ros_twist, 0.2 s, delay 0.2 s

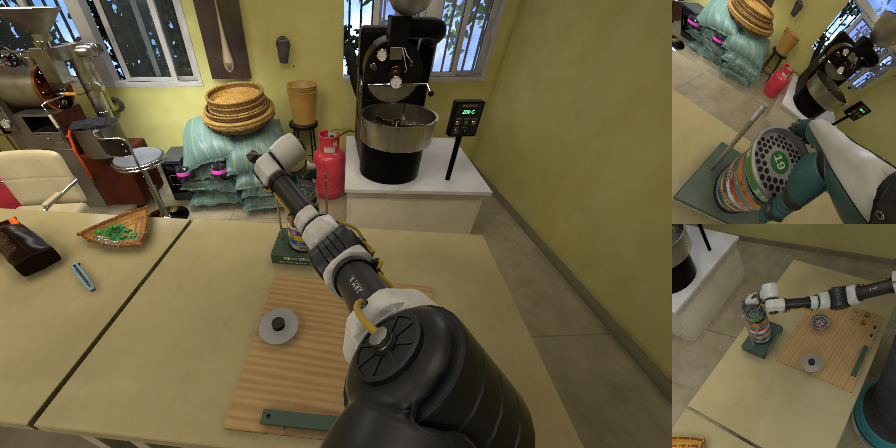R 496 -701 266, 2 -7 -100, 40 -92 7, 96, tips 14 -14 122, 21 113 120, 4 108 125, -13 106 122, -28 104 103. Base. Head -62 38. Camera 33 -83 748, 37 -69 -63, -88 -47 0

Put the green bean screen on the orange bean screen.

twist: {linear: {x: -0.003, y: 0.001, z: 0.000}, angular: {x: 0.00, y: 0.00, z: 0.00}}
gripper: {position: 0.094}
thumb: {thumb_x: 0.000, thumb_y: 0.000, thumb_z: 0.000}
index: {index_x: 0.000, index_y: 0.000, index_z: 0.000}
middle: {middle_x: 0.000, middle_y: 0.000, middle_z: 0.000}
ring: {ring_x: 0.000, ring_y: 0.000, ring_z: 0.000}
little: {little_x: 0.000, little_y: 0.000, little_z: 0.000}
cmd_vel: {linear: {x: 0.000, y: 0.000}, angular: {z: 0.00}}
head: {pan: 0.00, tilt: 0.00}
